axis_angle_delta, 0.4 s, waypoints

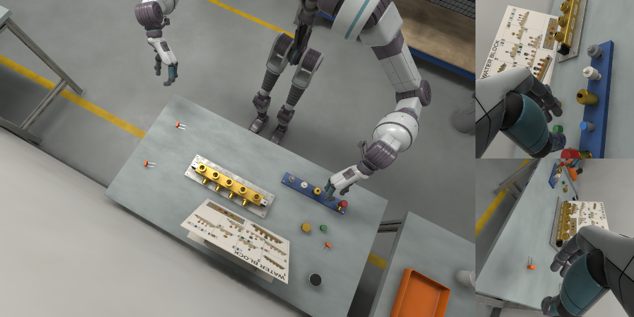R 523 -399 205, 50 -9 -86, 18 98 0, 48, tips 22 24 153, 30 92 155, 6 92 154. L 523 523 129, 27 33 -90, -78 62 -1, 28, tips 21 -34 153, 34 -82 155, 9 -82 155. Camera 925 260 1219, -26 -15 -95, -56 83 2

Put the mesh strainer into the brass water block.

right position: 0.1 0.0 0.0; rotation: 0.14 0.96 -0.22 0.1; thumb: 0.0 0.0 0.0; index: 0.0 0.0 0.0; middle: 0.0 0.0 0.0
left position: 0.6 -0.1 -7.8; rotation: -0.84 0.54 -0.05 26.1; gripper: 2.8; thumb: 0.0 0.1 0.0; index: 0.0 0.0 0.0; middle: 0.0 0.0 0.1
